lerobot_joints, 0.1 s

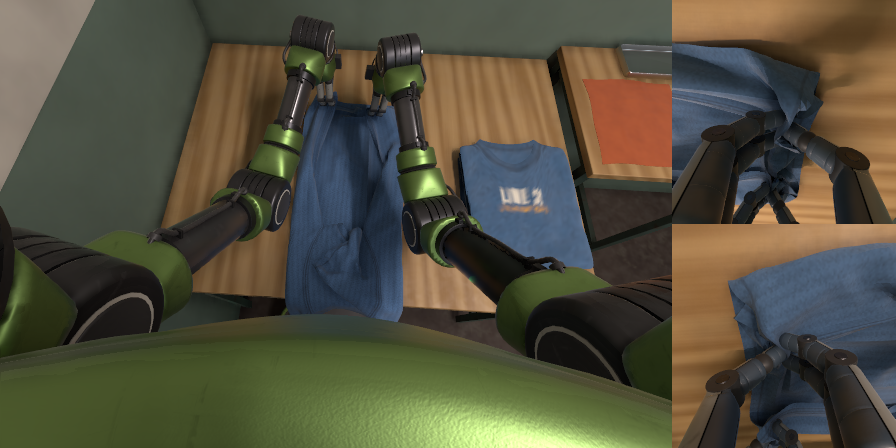R joints -14 31 80 -3 -72 -167, 686 -60 45, -4 9 -100, -100 -5 3, 0, tips 0 -6 146, 12 4 147, -12 4 147. L joints -13 34 75 -2 -72 -168, 706 68 52, -5 -8 -100, 100 -6 -5, 0, tips 0 7 142, 12 -7 144, -12 -6 145. Torso joints 548. Base. Camera 90 4 727, 34 3 -94, 7 -100 0
{"right_j1.pos": -14.4, "right_j2.pos": 30.6, "right_j3.pos": 80.0, "right_j4.pos": -3.4, "right_j5.pos": -72.1, "right_j6.pos": -166.8, "right_grip.pos": 0, "right_thumb_x.pos": 0.0, "right_thumb_y.pos": -5.7, "right_thumb_z.pos": 145.6, "right_index_x.pos": 11.5, "right_index_y.pos": 4.1, "right_index_z.pos": 146.9, "right_middle_x.pos": -11.5, "right_middle_y.pos": 4.3, "right_middle_z.pos": 146.9, "left_j1.pos": -13.0, "left_j2.pos": 34.3, "left_j3.pos": 75.0, "left_j4.pos": -2.3, "left_j5.pos": -71.6, "left_j6.pos": -168.4, "left_grip.pos": 0, "left_thumb_x.pos": 0.0, "left_thumb_y.pos": 6.7, "left_thumb_z.pos": 142.3, "left_index_x.pos": 11.5, "left_index_y.pos": -6.8, "left_index_z.pos": 144.2, "left_middle_x.pos": -11.5, "left_middle_y.pos": -6.4, "left_middle_z.pos": 144.6, "t1.pos": 548.0, "forward.pos": 0.0, "left.pos": 0.0, "turn_left.pos": 0.0}

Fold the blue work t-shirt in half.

{"right_j1.pos": -14.1, "right_j2.pos": 32.1, "right_j3.pos": 77.8, "right_j4.pos": -3.3, "right_j5.pos": -71.4, "right_j6.pos": -167.0, "right_grip.pos": 0, "right_thumb_x.pos": 0.0, "right_thumb_y.pos": 21.2, "right_thumb_z.pos": 129.3, "right_index_x.pos": 11.5, "right_index_y.pos": -17.7, "right_index_z.pos": 135.4, "right_middle_x.pos": -11.5, "right_middle_y.pos": -17.3, "right_middle_z.pos": 135.4, "left_j1.pos": -13.1, "left_j2.pos": 34.7, "left_j3.pos": 74.4, "left_j4.pos": -2.3, "left_j5.pos": -71.3, "left_j6.pos": -168.4, "left_grip.pos": 0, "left_thumb_x.pos": 0.0, "left_thumb_y.pos": -11.5, "left_thumb_z.pos": 131.6, "left_index_x.pos": 11.5, "left_index_y.pos": 6.8, "left_index_z.pos": 137.6, "left_middle_x.pos": -11.5, "left_middle_y.pos": 8.3, "left_middle_z.pos": 137.6, "t1.pos": 548.0, "forward.pos": -0.1, "left.pos": -0.1, "turn_left.pos": 0.0}
